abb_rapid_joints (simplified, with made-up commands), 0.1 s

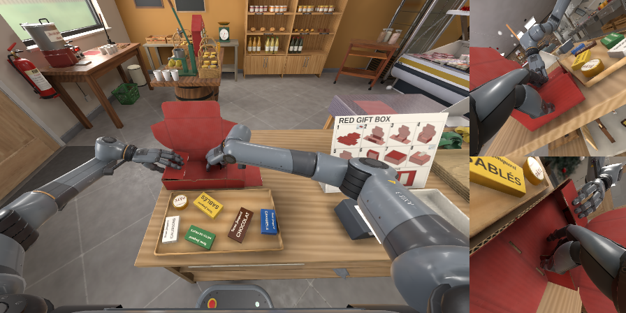R joints 63 33 -71 94 64 -52 -28, 588 62 849, 36 -12 -93, -5 99 -14, 24, tips 17 37 124, 29 106 123, 6 50 114, -15 79 121. L joints 34 62 -47 59 -36 80 71, 548 282 867, 3 -46 -89, -4 89 -46, 61, tips 17 -37 124, 30 -112 121, 6 -116 124, -18 -110 120. Torso joints 625. Base. Head 0 46. Camera 127 -2 1381, 70 0 -72, 0 -100 0
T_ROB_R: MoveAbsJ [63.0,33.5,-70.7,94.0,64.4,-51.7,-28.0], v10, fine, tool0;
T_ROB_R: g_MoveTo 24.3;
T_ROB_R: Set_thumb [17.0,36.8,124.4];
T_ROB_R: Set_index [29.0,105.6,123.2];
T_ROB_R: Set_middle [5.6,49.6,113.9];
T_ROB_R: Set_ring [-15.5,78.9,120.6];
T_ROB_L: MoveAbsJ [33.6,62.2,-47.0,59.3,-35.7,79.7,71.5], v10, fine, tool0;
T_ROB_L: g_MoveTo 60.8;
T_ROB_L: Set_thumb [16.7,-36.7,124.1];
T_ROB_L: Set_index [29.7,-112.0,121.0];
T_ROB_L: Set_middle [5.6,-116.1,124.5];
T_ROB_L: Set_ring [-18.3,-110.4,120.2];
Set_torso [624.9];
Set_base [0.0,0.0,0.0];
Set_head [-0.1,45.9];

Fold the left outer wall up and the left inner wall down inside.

T_ROB_R: MoveAbsJ [63.1,32.7,-71.6,92.9,64.2,-52.1,-28.3], v60, fine, tool0;
T_ROB_R: g_MoveTo 9.1;
T_ROB_R: Set_thumb [17.1,51.6,119.4];
T_ROB_R: Set_index [28.5,105.7,123.8];
T_ROB_R: Set_middle [5.6,39.0,106.4];
T_ROB_R: Set_ring [-15.2,79.0,120.5];
T_ROB_L: MoveAbsJ [33.9,62.0,-47.5,58.5,-36.3,79.6,71.6], v60, fine, tool0;
T_ROB_L: g_MoveTo 45.8;
T_ROB_L: Set_thumb [16.7,-40.8,122.6];
T_ROB_L: Set_index [28.7,-106.8,123.2];
T_ROB_L: Set_middle [5.6,-96.8,128.2];
T_ROB_L: Set_ring [-16.2,-91.7,123.9];
Set_torso [624.1];
Set_head [0.0,45.9];
